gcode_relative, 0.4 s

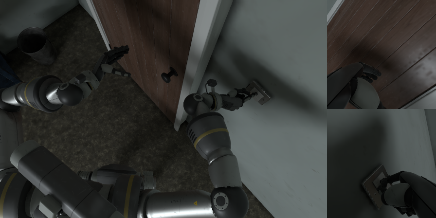R 536 -537 1248, 77 -47 -42, -52 -85 0, 0, tips 28 66 79, 24 89 104, 4 34 53, -9 31 50, -18 32 46. L 566 -141 1346, 18 -98 -9, -97 -19 12, 81, tips 13 11 103, 18 -89 104, 4 -90 105, -10 -90 102, -24 -88 86. Camera 219 -284 2088, 26 2 -97, 7 -100 0

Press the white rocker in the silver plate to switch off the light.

T1 G91 G1 X4.0 Y-4.1 Z-0.3
